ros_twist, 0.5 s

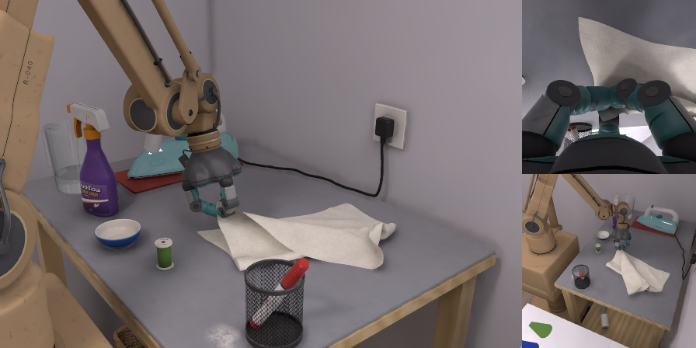R 465 149 917, 6 -26 -96, 85 -50 19, 0, tips 0 -8 108, 8 5 109, -11 7 111. Camera -31 -618 1355, 57 74 -37, 79 -61 0

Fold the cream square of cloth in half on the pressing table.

twist: {linear: {x: -0.033, y: 0.055, z: -0.075}, angular: {x: -0.21, y: 0.00, z: -0.02}}
gripper: {position: 0.000}
thumb: {thumb_x: 0.000, thumb_y: 0.000, thumb_z: 0.000}
index: {index_x: 0.000, index_y: 0.000, index_z: 0.000}
middle: {middle_x: 0.000, middle_y: 0.000, middle_z: 0.000}
